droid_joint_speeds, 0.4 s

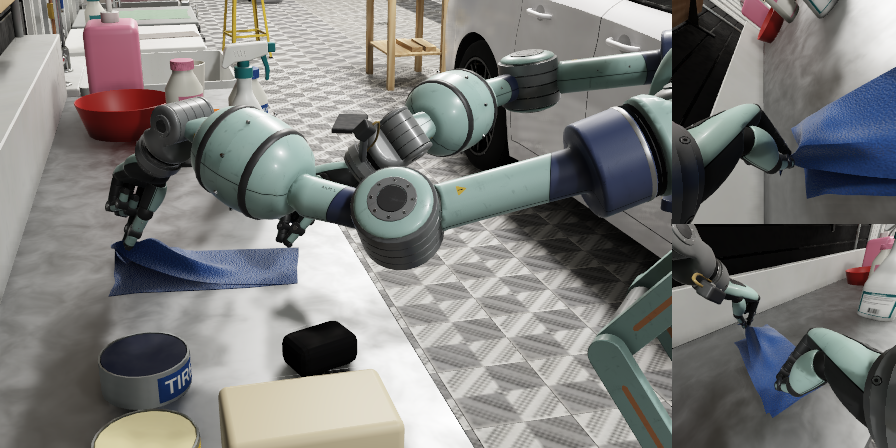R joints 81 -10 -93 73 -147 58 -57, 579 287 959, 11 64 -76, 99 -17 0, 0, tips 15 38 125, 18 50 125, 6 43 72, -10 40 64. L joints 66 36 -37 56 50 -63 -33, 760 416 964, 19 33 -92, -87 50 0, 0, tips 15 -36 125, 17 -50 125, 6 -45 63, -11 -43 56. Torso joints 393. Camera -75 1180 1419, 50 -78 -37, -85 -53 -1

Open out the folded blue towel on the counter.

[-0.01, -0.03, 0.00, -0.05, 0.01, -0.01, 0.00, 1.00, -0.002, -0.008, 0.000, -0.001, 0.007, -0.001, 0.000, 0.000, -0.002, 0.000, 0.000, -0.003, 0.00, 0.00, 0.00, 0.00, 0.00, 0.00, 0.00, 1.00, 0.000, 0.000, 0.000, 0.000, 0.000, 0.000, 0.000, 0.000, 0.000, 0.000, 0.000, 0.000, 0.000]
